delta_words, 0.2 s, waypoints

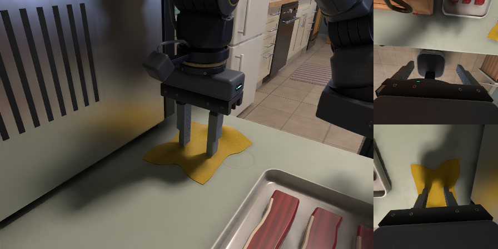R 23 237 361, 0 100 0, -84 0 55, 40. L 348 76 317, 0 100 0, -82 0 57, 110. Camera 1130, 1 49 87, 100 -2 0

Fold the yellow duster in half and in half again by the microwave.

R down 3 tipaway 0 close 5 L tipaway 0
